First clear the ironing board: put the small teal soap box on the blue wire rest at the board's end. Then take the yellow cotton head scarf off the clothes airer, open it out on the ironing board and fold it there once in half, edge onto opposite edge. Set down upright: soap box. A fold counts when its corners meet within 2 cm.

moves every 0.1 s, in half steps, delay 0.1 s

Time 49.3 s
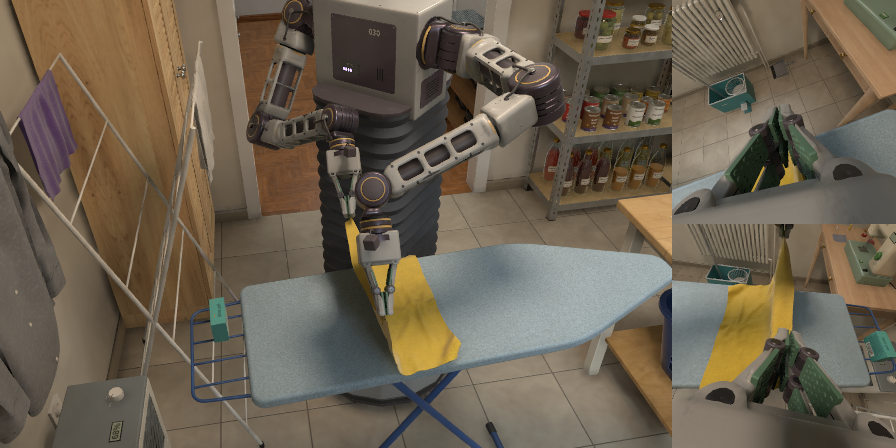C537 R496713542505569428400509502002e439713657 L513712458508575434401501490002e598635536

R427570486506516507500 L426568491499498502500
R430570488504516505500 L428570490
R432574489504514505500 L433572491
R436576490502510506500e495506518 L437574492500500500500
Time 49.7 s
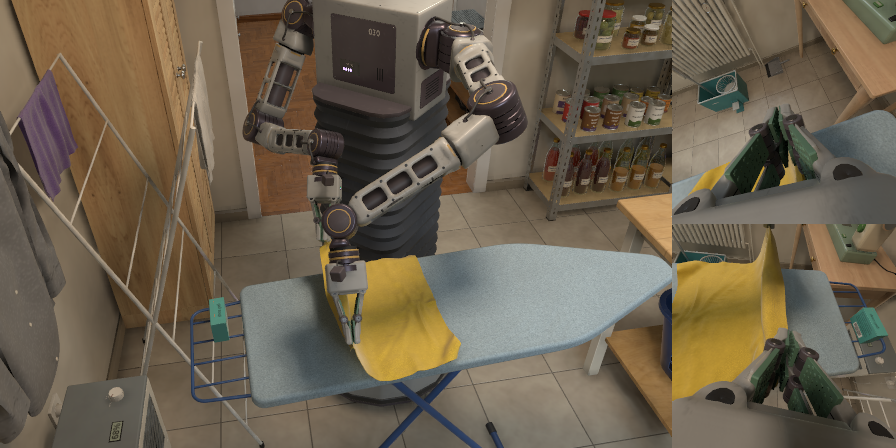C537 R480729539494572431401505514002e435714662 L497728455508574434401500488002e578642532

R443576490501508504500 L441576492500498500500
R450572492501506504500 L448572494
R459564495 L459562495
R468554497499502502500 L468552497
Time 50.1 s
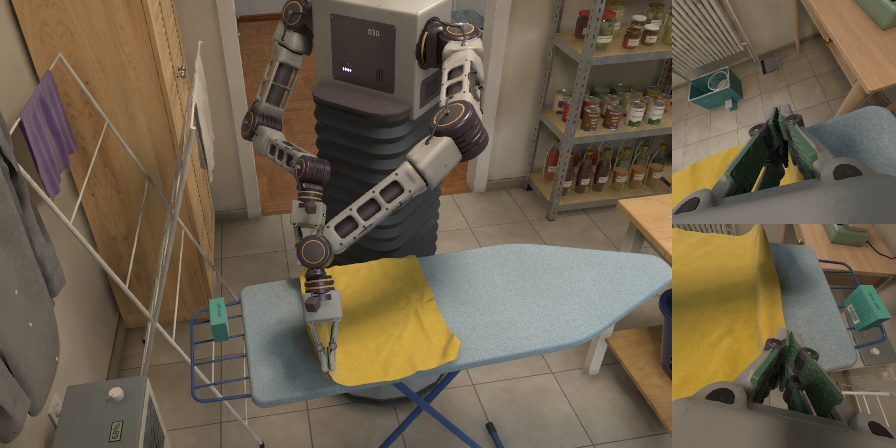C537 R468747536488573433402501519002e433715666 L485746452509575434401501487002e560654534

R479536500499500502500 L480534497
R488520501499498502500 L490518501
R494508502 L496504501
hold
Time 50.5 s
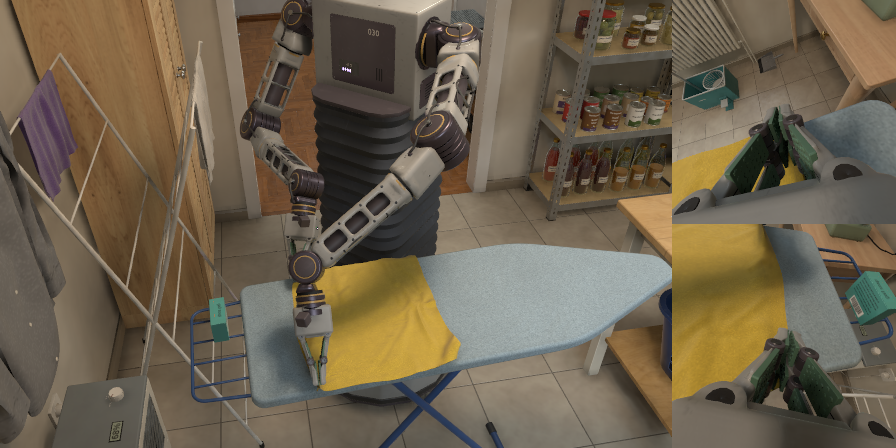C537 R463754535487572432402500519002e432715667 L480753451509574434401500487002e551661537

L503496503
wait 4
L501494504
hold
hold
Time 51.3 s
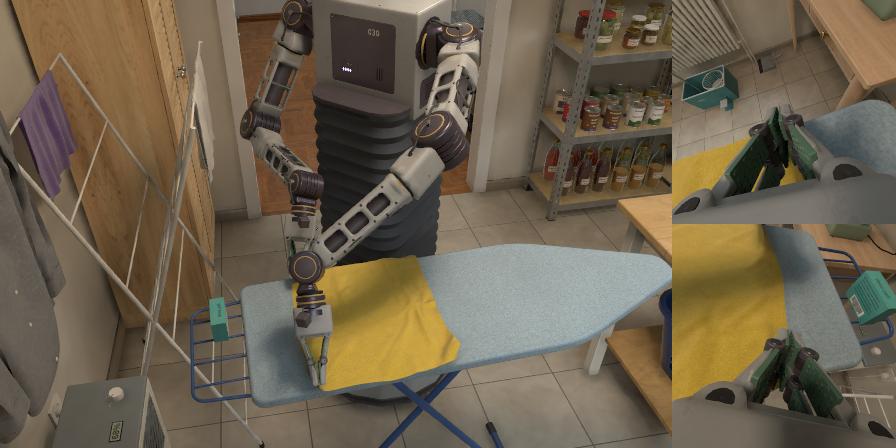C537 R463754535487572432402500519002e432715667 L481753451508574434401500488002e551661537

hold
R488496501 L488494501
R474494497500504500500 L475492499
R458494494500508500500 L460494497
R450496492500508500500 L451496496
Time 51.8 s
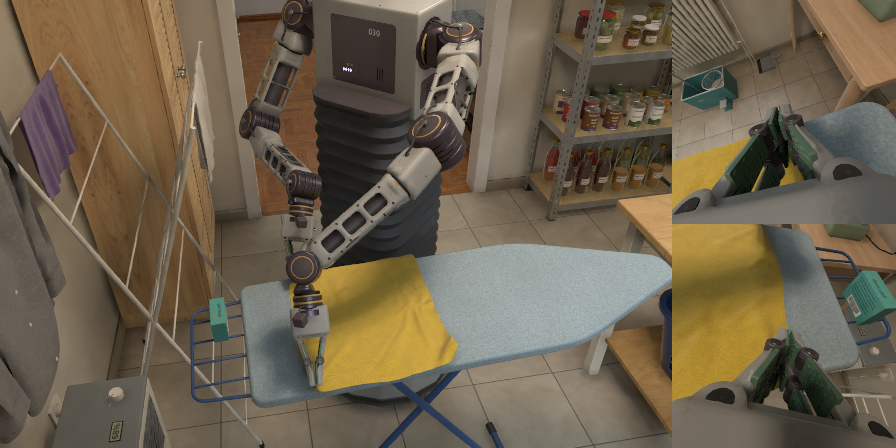C537 R461754535486572432402500520002e431715667 L478753451508574434401500488002e548662538

R457498494500506500500e497496497 L458496498
R468500497498506501500 L469496501
R485498500 L486496502
hold
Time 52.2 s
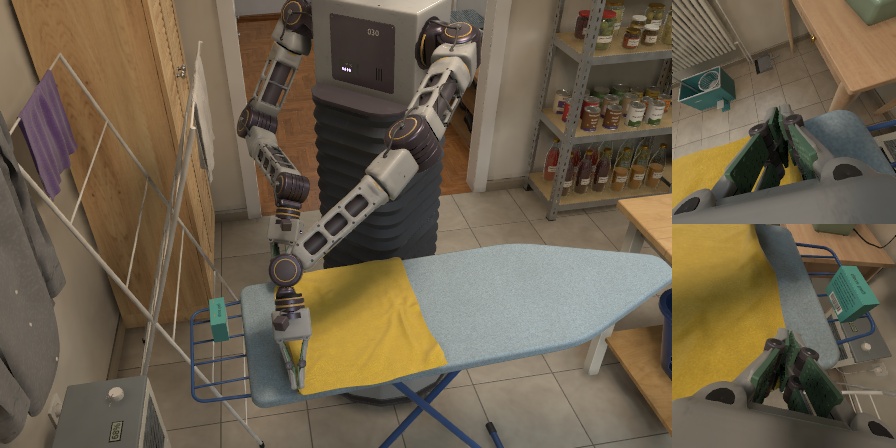C537 R452754533483572433403500525002e430714667 L469753449509575434401500487002e536667544

hold
hold
hold
hold
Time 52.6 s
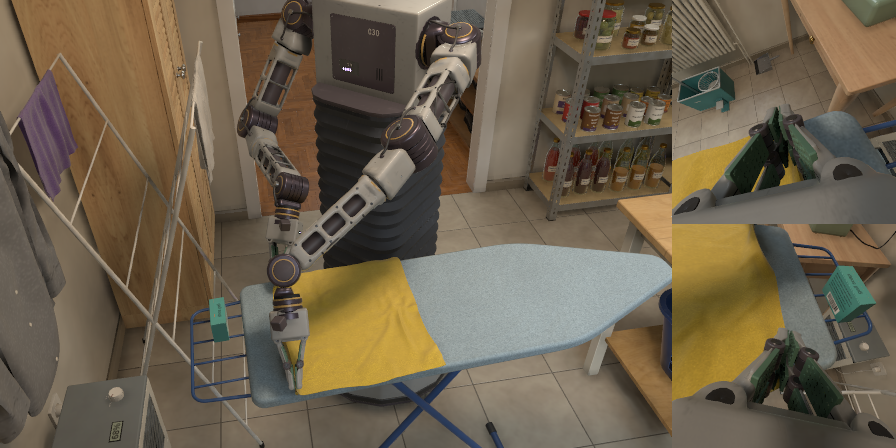C537 R451754533482572433403500525002e430714668 L468753449508574434401500488002e535667545

hold
L504494507
hold
hold
hold
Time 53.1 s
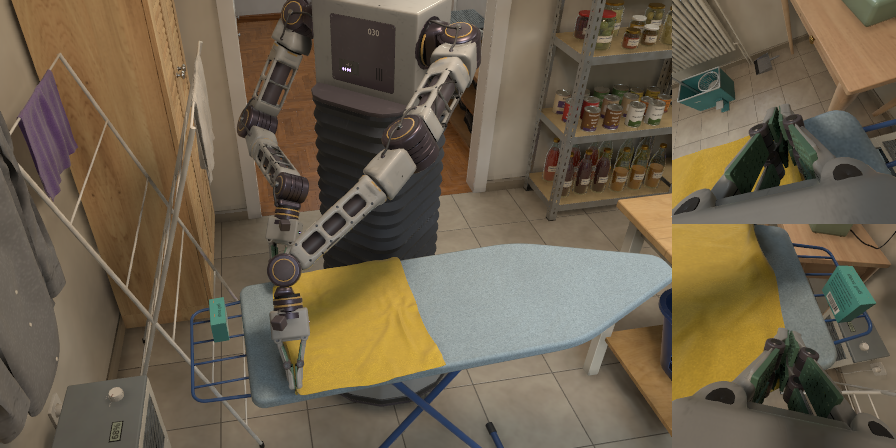C537 R451754533482572433403500525002e430714668 L468753450508574434401500488002e536667545

hold
R499498502500500500513 L500494506500498500513
R499496504500500500522 L500494506500498500522
L502496506500500500500
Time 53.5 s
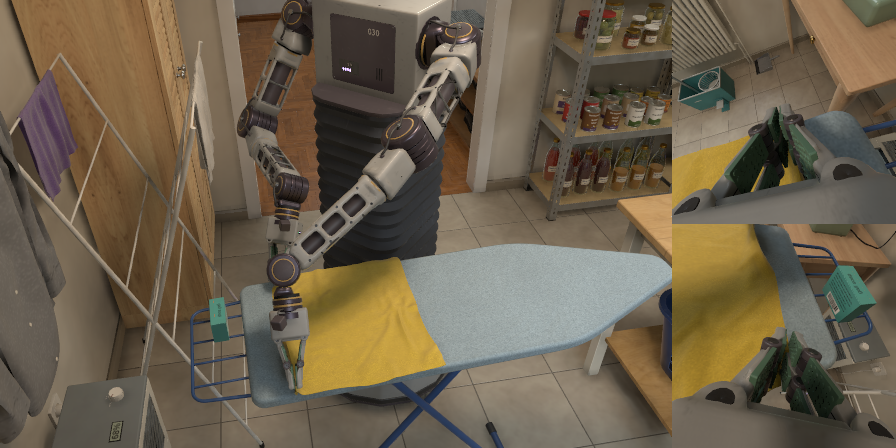C537 R451754533482572433403500525014e430714668 L468753450509574434401500487007e535667545

R501496502500500500512 L504494505500500500520
R501498502 L504494505
hold
hold
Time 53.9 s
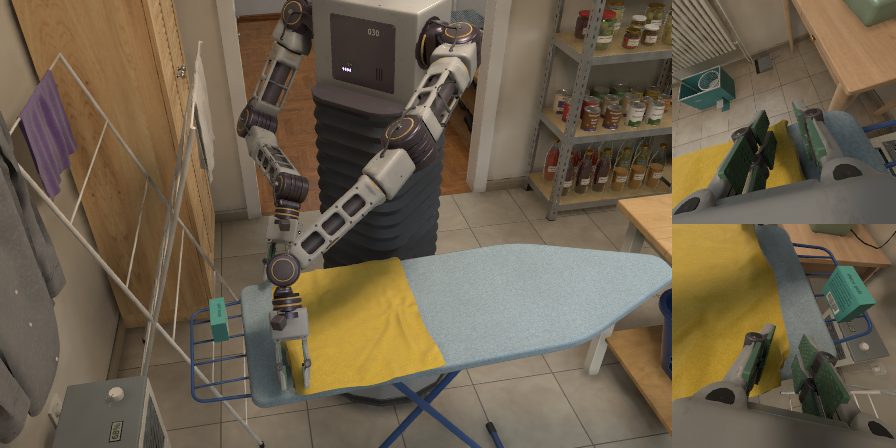C537 R451754533482572433403500525034e430714668 L468753450509575434401500487033e535667545

R501494502
R501486502 L504484505
R501474502500500500518 L504470505500500500518
R501462502 L503458503
R503458503 L503454503
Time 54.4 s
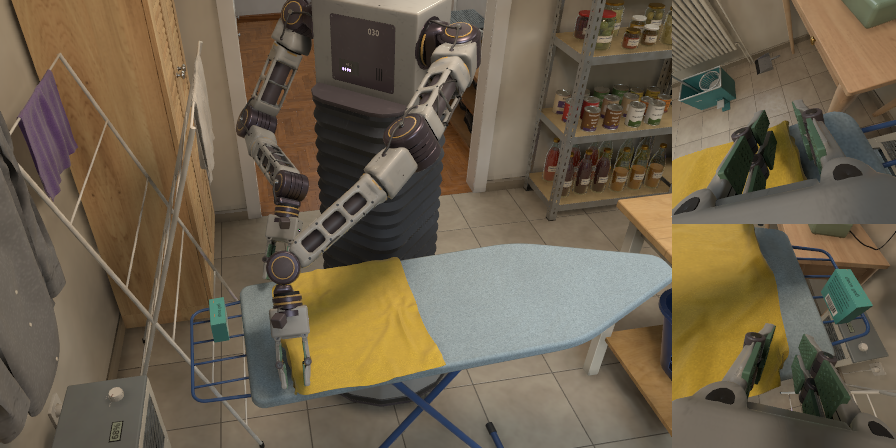C537 R451752533483572433403500525037e429714667 L468751450509575434401500487033e537665543

R512468507500498500500 L516466506
R528484509500496500500 L528482510498502501500e532480482
R550488512498494501500 L550488514e549474475
R568486517498492501500 L567484516500502500500
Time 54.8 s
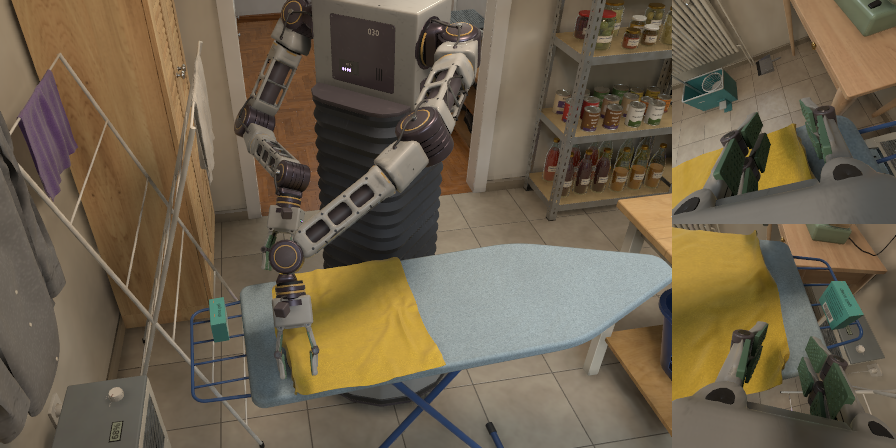C537 R454746533484572433403500524052e429713666 L471745451508574433401500487051e544659539

R582482522498490501500 L581480520
R588482522498490501503 L586480522502502499503
R592482523496490501500e531512493 L592482523502502499500
R592484523498488499500e534514494 L595482524500502500500
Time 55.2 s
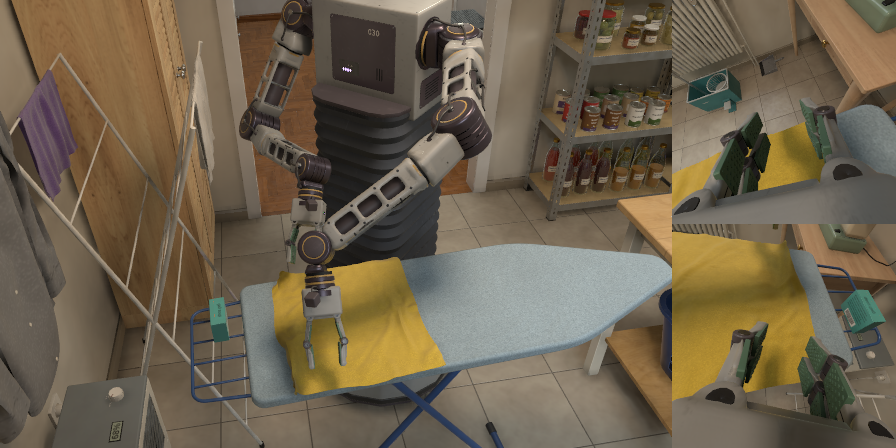C537 R471743537488571431401500517053e433715666 L488741454507574433401500489053e564651533

R592490523498488499500 L593486525
R592494523498490501500 L593496525
R595502526500490500500 L595502524
R595508526502488499496 L595508524502500499497e573490514
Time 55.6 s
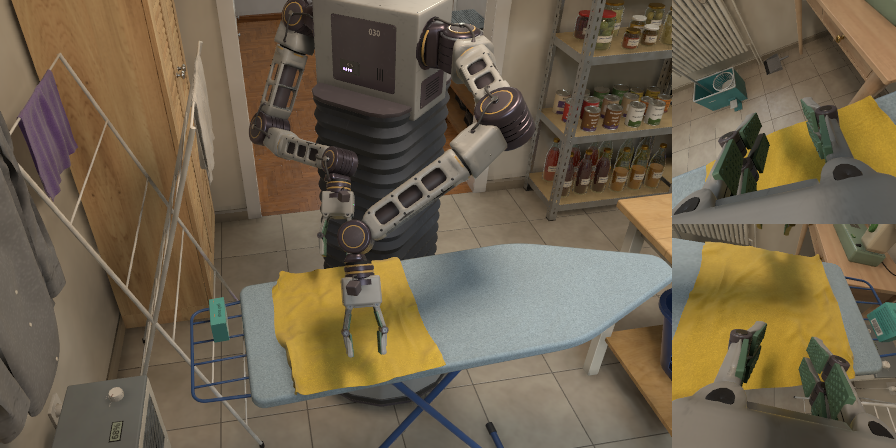C537 R492741541494570429400500508055e440718665 L509740459506574433400499490054e585646533

R591512525502488499500 L593510525
R593510525500490500500e545510489 L591510525499498498500
R591514525500490500500e547514490 L589514526
R582512524502490499500 L580510522500498500500
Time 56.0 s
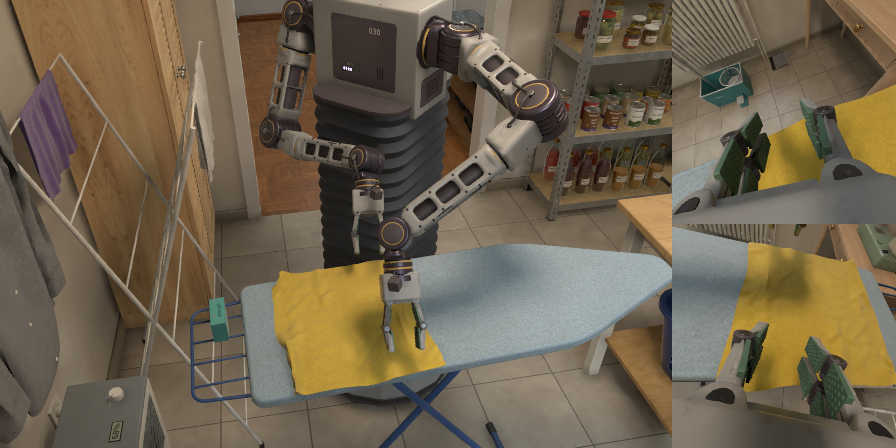C537 R514744546500570429400499500051e449720663 L530743464507574434401500490051e603645537

R564504519502492499500 L565504516
R541502513500494500500 L543504512
R521502508 L521500508
hold
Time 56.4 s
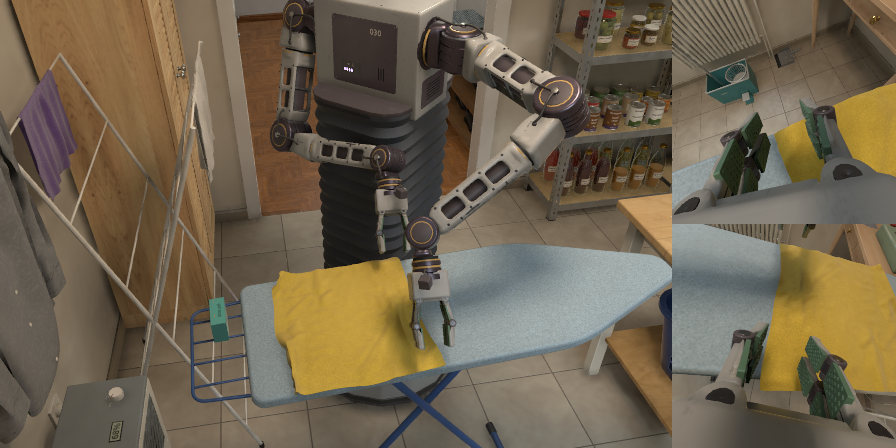C537 R528746550503571430400499494051e456721661 L544745468507574434401499489051e615646542

R499498502499500498500
R499496502
hold
hold
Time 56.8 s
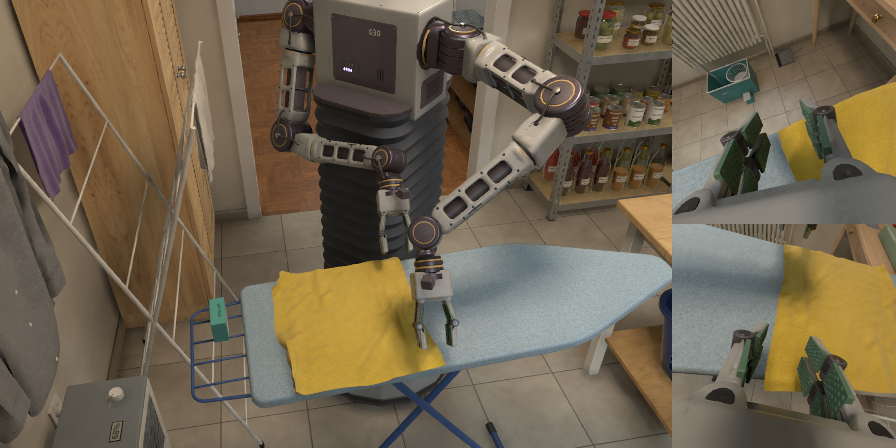C537 R529747550504571429400500494051e456721661 L545745468507575434401500489051e616646543

hold
R501496504 L499496502
hold
hold
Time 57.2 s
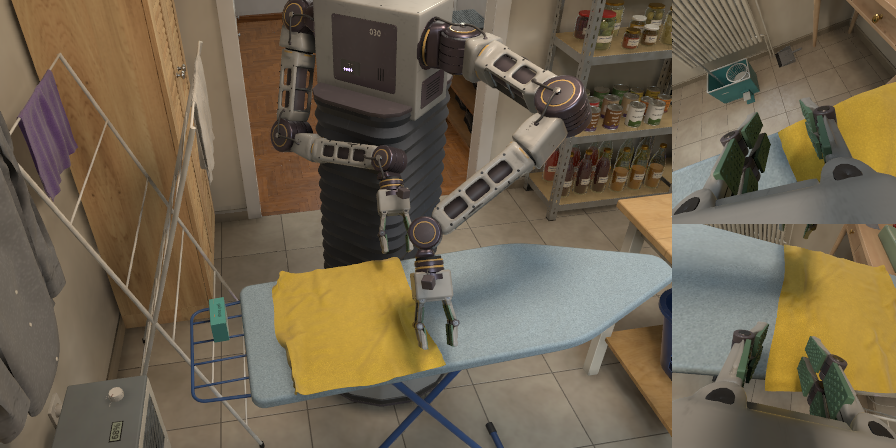C537 R529746550504571429400500494051e456721661 L545745468507575434401500489051e616646543

R499496502
hold
R499500502500500500488 L499500502500500500488
R497508503500498500500 L499508504500498500500
R493518506500496500475 L498518507500496500476
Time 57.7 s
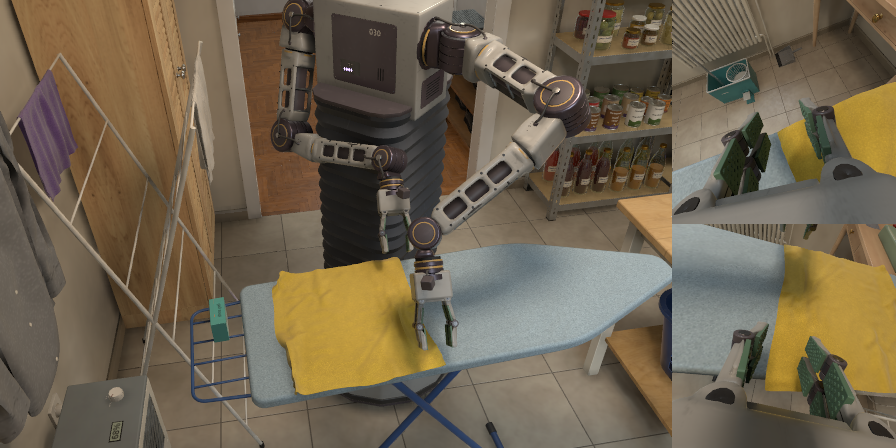C537 R529747550504571430400500494051e456721661 L545746468507575434401500489044e615646542

R492528507500496500500 L496528507500496500500e471508486
R493532506500496500500 L496532507500496500500
R497526503 L497524505
R499518504 L499518504
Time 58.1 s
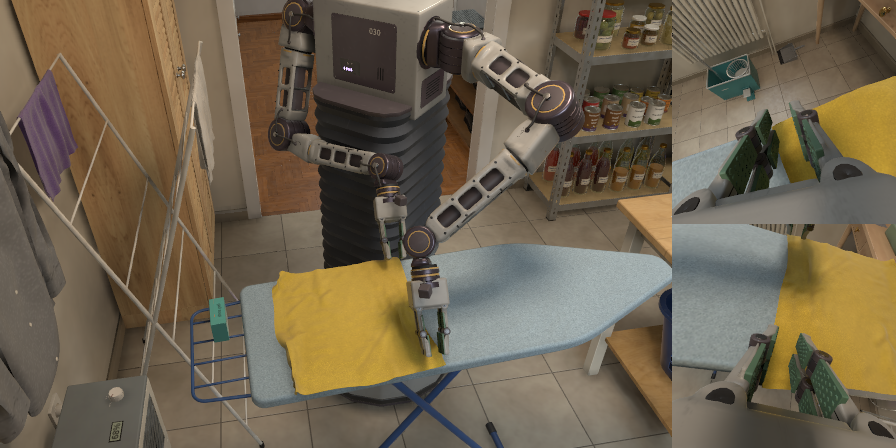C537 R528753551506571430400500491026e454721663 L544753468509575434401500486026e611647540

R501510504 L499510504
R499506502 L501504504
hold
R499500502
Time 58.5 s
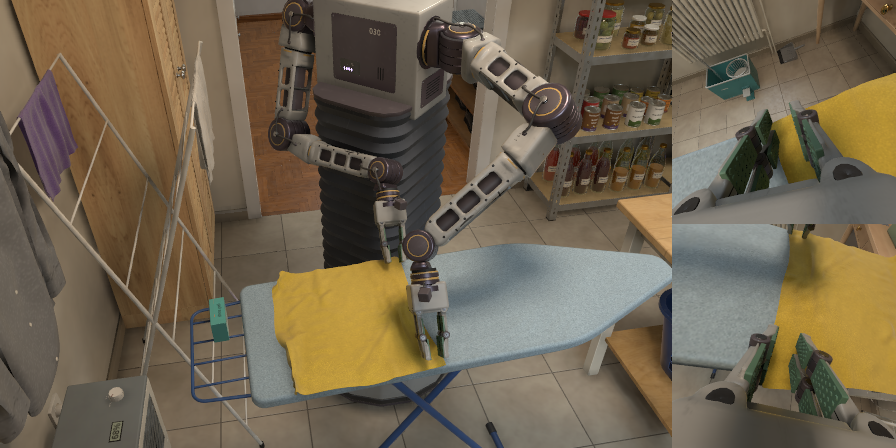C537 R528756551506571430400500491026e454721663 L544754469509574434401500486026e610649540

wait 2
R498502501500500500493 L499504504500500500493
R496502501500500500490 L499502502500500500490
R496504501500500500490 L499504502500500500490
R498502501500500500492 L498502501500500500492
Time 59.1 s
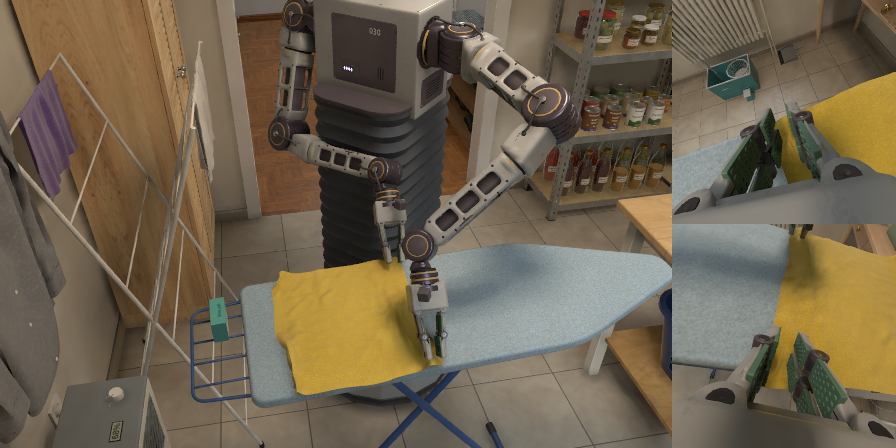C537 R527756551506571429400499491016e454721663 L544755469510574434401500486016e609649540

R501502502502500499492 L499502502501500502493
L501502502
R503502503499500498495 L503502503
hold
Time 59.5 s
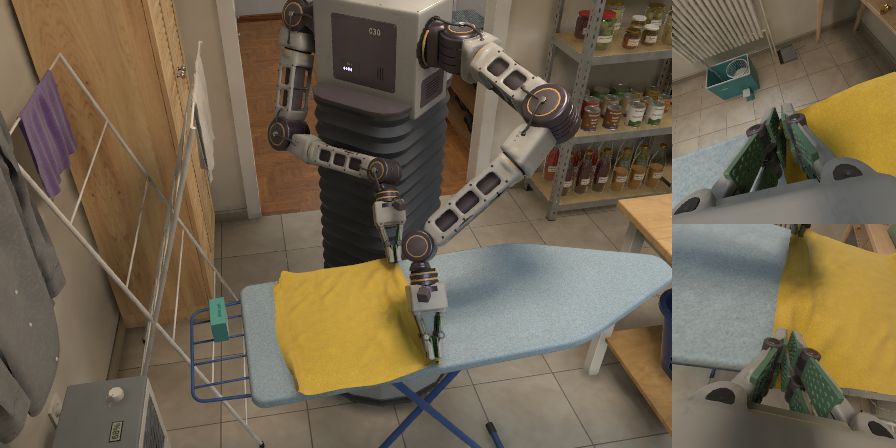C537 R527756550506571430400499491005e454721663 L544755468509574434401500486007e609649540

L503502503
hold
hold
R501484502e506502498 L503486503
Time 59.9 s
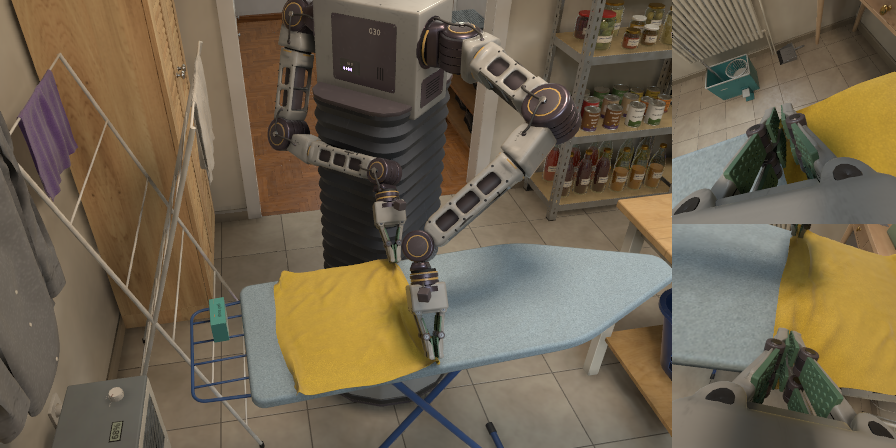C537 R527756551507570429400500490001e454721663 L544755468509574434401499486007e610649540

R501464502502502501500 L503466503
R502434499507504504500 L500432500499504498500
R502408499512504507500 L500406500e536470516
R506394500511504507500 L506394500500504500500e542468521
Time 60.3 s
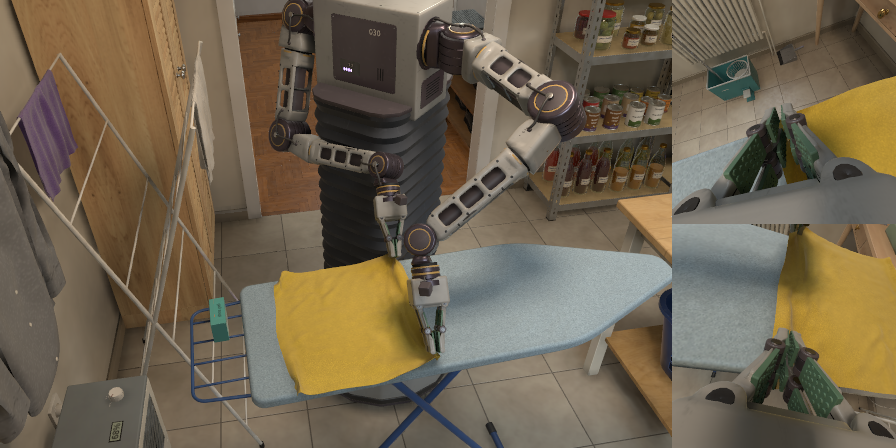C537 R528749550505572431400499492001e455721661 L544748468509574434401500487007e614647542

R508390500506502507500 L508390500e542474523
R511386501501500504500 L512386499e543482527
R513388500494498502500 L512388499e537488527
R513388502487496500500 L512388499e530488524
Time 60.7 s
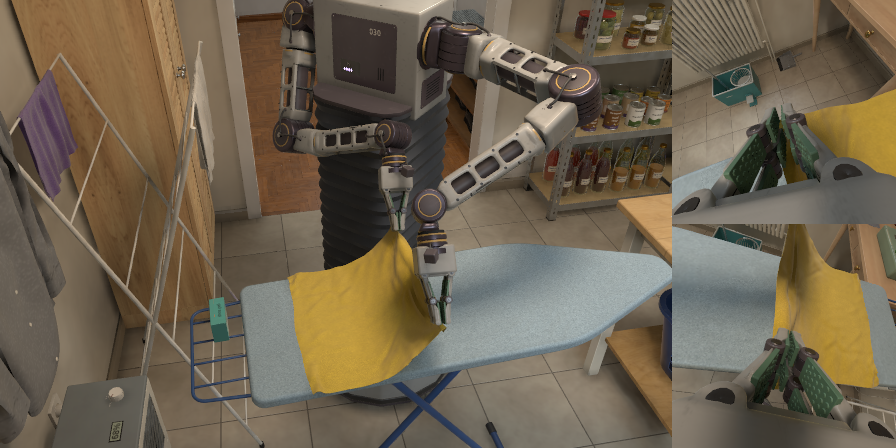C537 R529726549501576435400496493001e459716651 L546725468507575434401500489007e624641548

R509388503483494499500e508484471 L512388499e525488520
R508388506480492496500e503488474 L510386499498498499500
R508390506479492494500e499486475 L510388499
R506388507479492494500e501480475 L508386500
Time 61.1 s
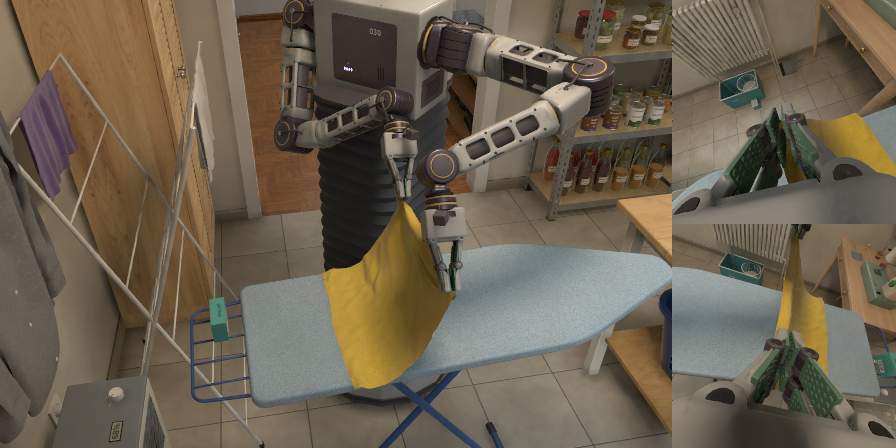C537 R532702550505568427401496489001e460713646 L549701468507574434401500489007e631639553

R504392505484492494500e501474468 L505388503
R502396506490494495500e488458451 L503392503
R497406505496496493500e489454449 L498406501
R483442499502498493500e483462463 L485440498
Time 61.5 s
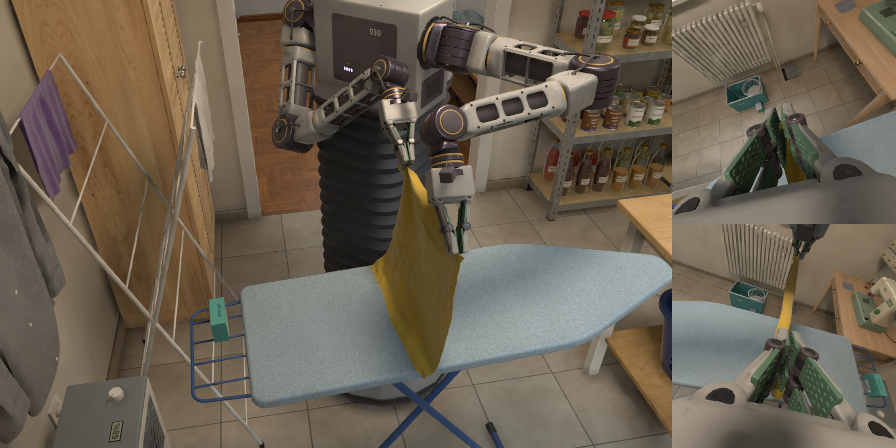C537 R533678550512559420401499484001e459707638 L550678468507574433401500489006e633637555

R467486495511502495500e470476482 L468484497
R444524487515506495500 L445522491
R426548482517508495500 L426548489
R415552481519510494500 L414554486
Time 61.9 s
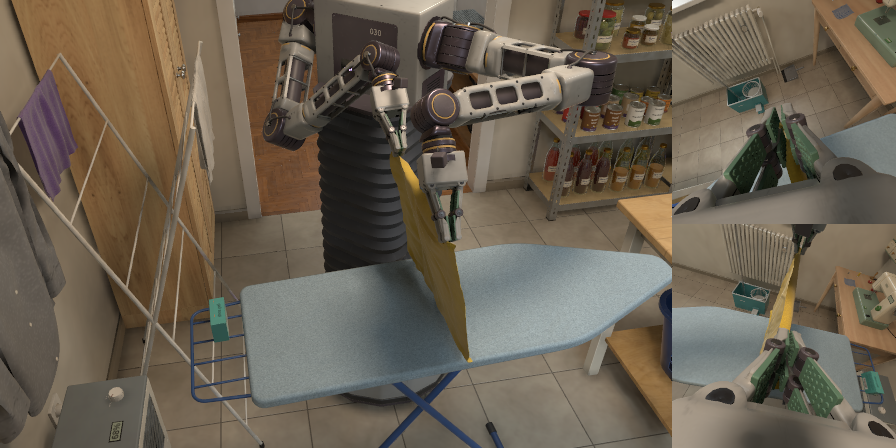C537 R526674548514563424401504486001e453702634 L543673466507574434401500489006e628633551

R409548481520512496500 L408548486
R409552481518512499500e473512523 L409550487
R414558484514512498500e476514526 L416556490e415494460
R420566484510510499500e472516533 L422564490e414502465
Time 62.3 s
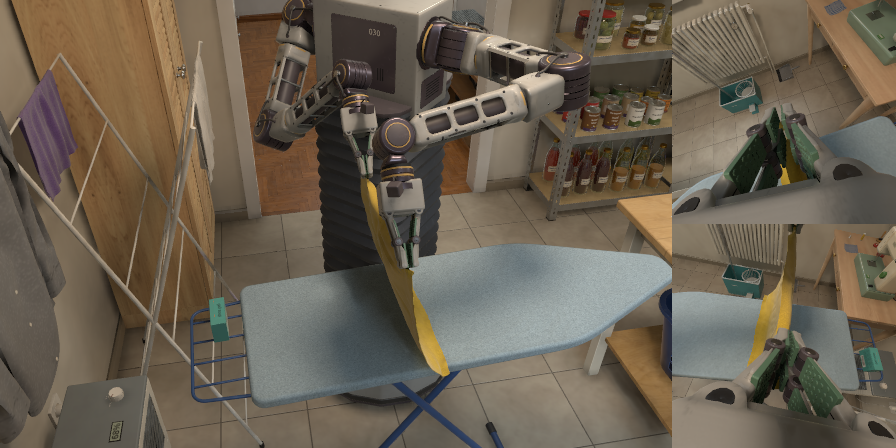C537 R507686544510573433401509494001e446705640 L524685462508574434401501488006e611630541

R425568487506508500500e469516536 L424568489e416512471
R425570487501504504500e465516544 L424572489501502502500e411520474
R425572487497500505500 L424572489
R428566490493498506500 L426568491
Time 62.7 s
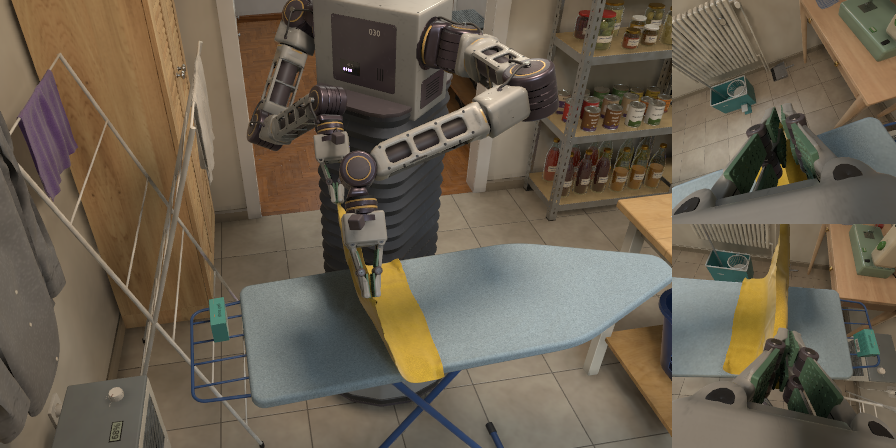C537 R489702540506577436400508501001e439709649 L506701459508574434401500488006e592632534

R433564493490494507500 L433564491
R451546496488490508500 L450546494
R471528500488488510500e467496529 L468526497
R488508503492492507500e477492513 L487510500
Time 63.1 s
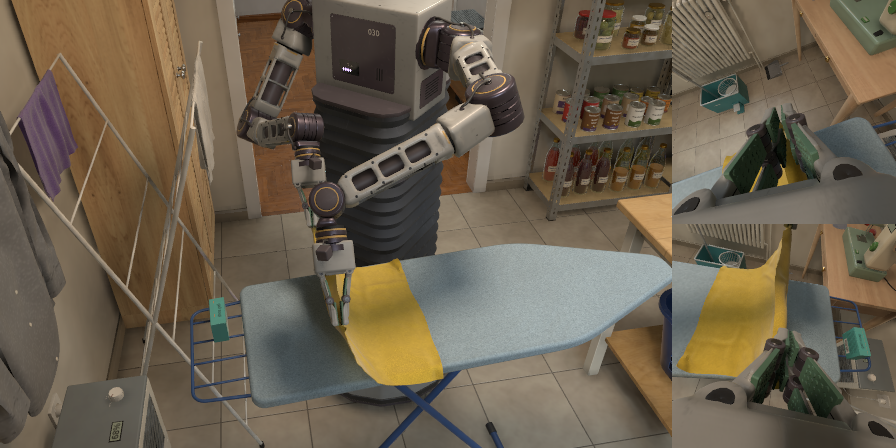C537 R475716537505573432400503496001e430711660 L492715456508575434401501488006e575638532

Re490494501
hold
R501498502
hold
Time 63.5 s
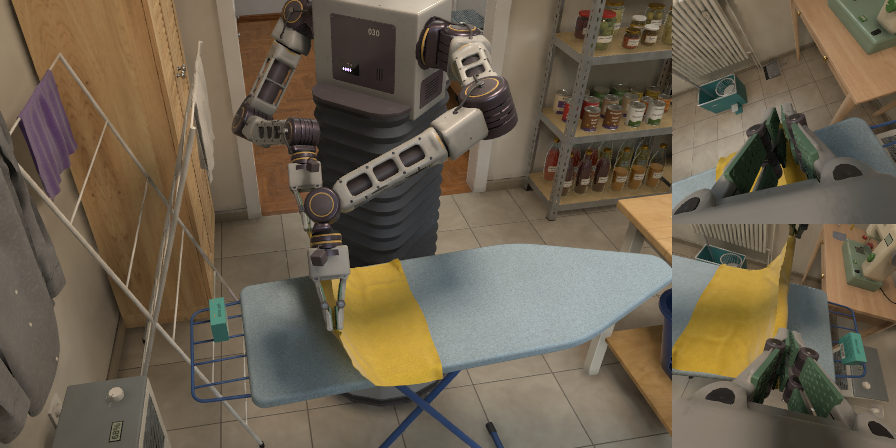C537 R474717537505571430400500492001e427710662 L490716455507574434401500489006e573639532

hold
hold
L499494504
hold
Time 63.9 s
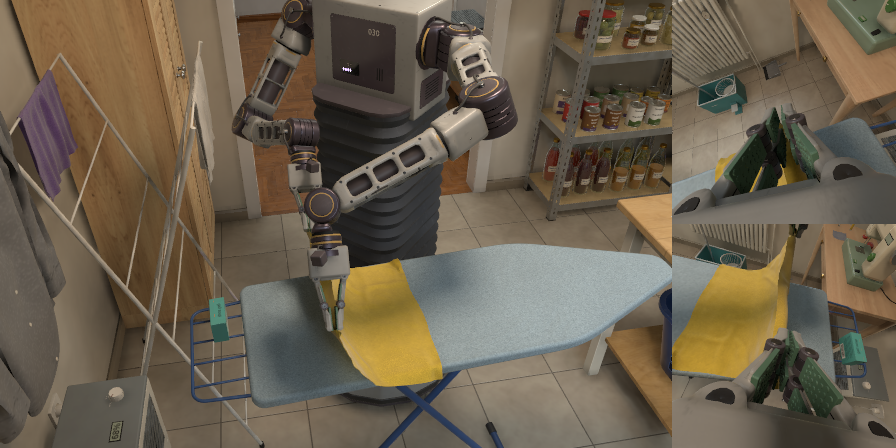C537 R473717537506571430400500492001e427710662 L490716455507574434401500489006e573639532

hold
hold
hold
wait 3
R516496504 L514496504
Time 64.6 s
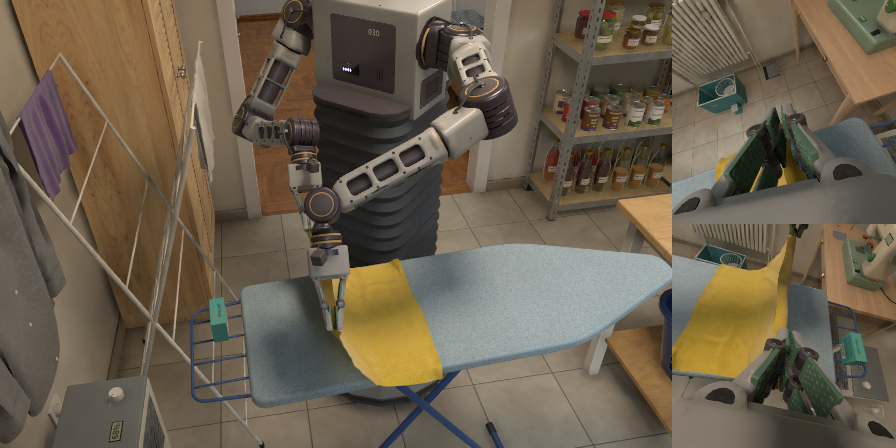C537 R473717537506571430400500492001e427710662 L490716455507574434401500489006e573639532

R534496502 L530496504
R561498503 L554496505500498500500
R582500503500498500500 L573498506e551496504
R593510506 L584510509500498500500e561498507
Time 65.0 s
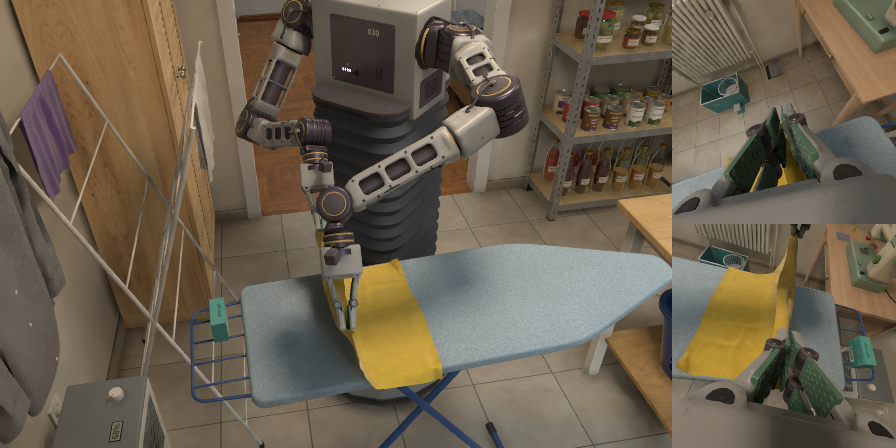C537 R483717537506571430400500492001e431711659 L499716456508574434401500488006e580639532

R595522511500498500500 L588520514e564504510
R591536517 L587536518e562510513
R583546521 L583546519
R580558522e550520506 L579556520
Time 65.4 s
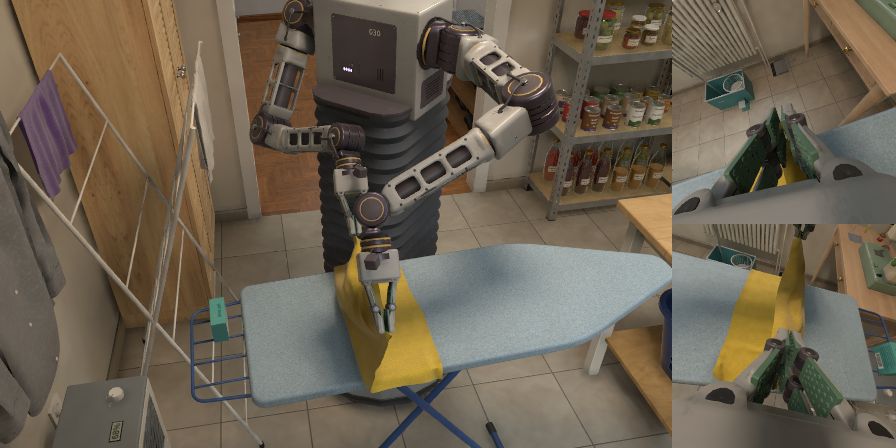C537 R504724539506571430400499491001e441714655 L518723458508574434401500488006e595639534

R573566520 L575566520
R563572517 L563572517
R554574513 L555574515
R541568513 L541566513e505522503
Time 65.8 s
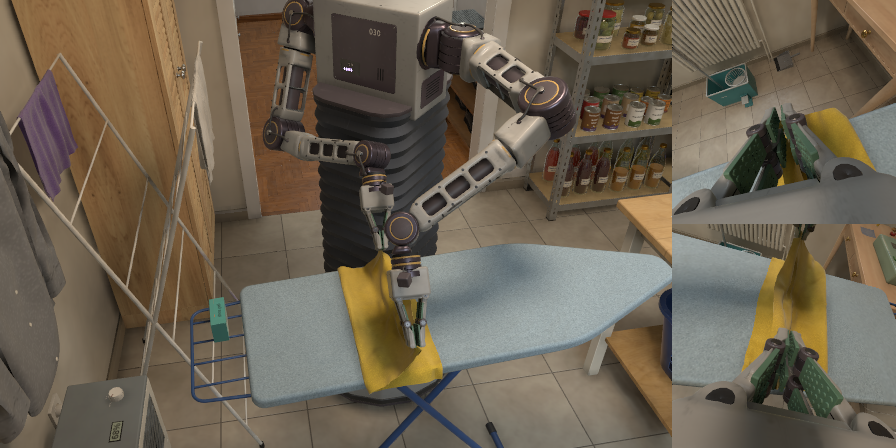C537 R520740542506571430400499490001e451718657 L533739461508574434401500487006e606644538

R531556512 L533556511e496516499
R517542508 L519542507
R512532507 L512532507
R506524505 L506522507
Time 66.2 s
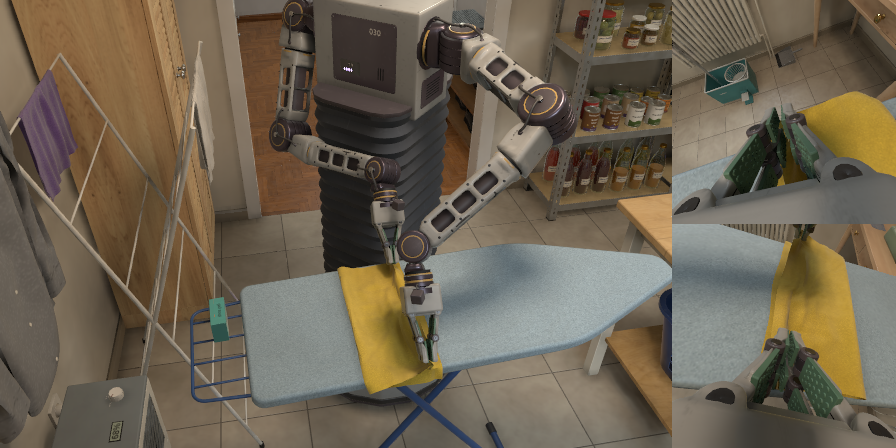C537 R526752543506571430400499490001e455720659 L540751462508574433401500487006e607648538

R503512503500500500513 L503512503500500500508
R501504504
R499500504500500500520 L499496504500500500515
hold
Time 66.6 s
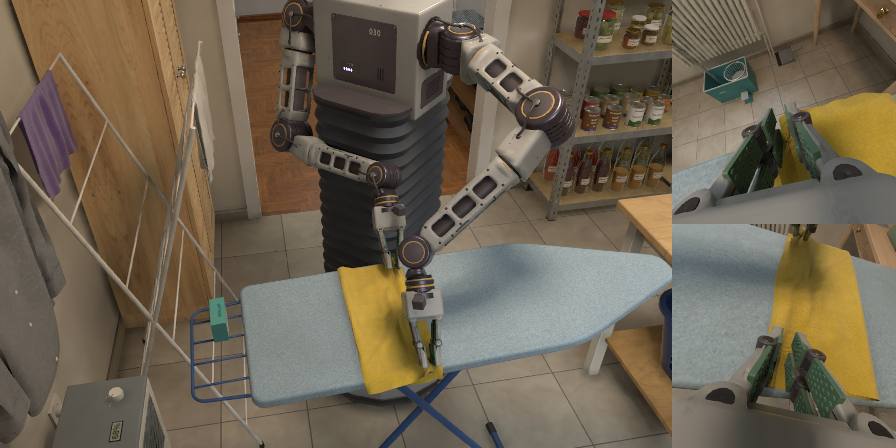C537 R526755544506571430400499490018e456720660 L540754463509574434401500487017e606649538

R501496504500500500510 L501496504500500500511
R499496502 L501496502
hold
hold
